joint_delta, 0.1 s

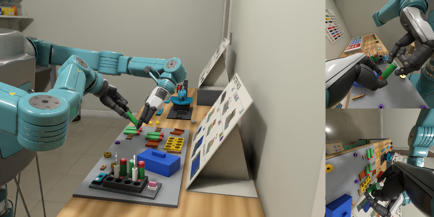R joints 82 16 -80 120 33 -73 -1, 463 74 156, 71 -4 -70, 3 100 -3, 14, tips 16 26 124, 15 68 125, 6 43 74. L joints 88 17 -77 50 123 -92 -46, 506 71 122, -50 0 -86, 0 100 0, 5, tips 15 -32 124, 15 -61 126, 7 -44 65. Torso joints 282. Camera 611 -827 442, -3 96 -28, 100 4 2

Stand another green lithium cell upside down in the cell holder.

R500500500500500500500494t499504500i500495500m500500500 L500500500500500500500495t501493498i501508498m500500500
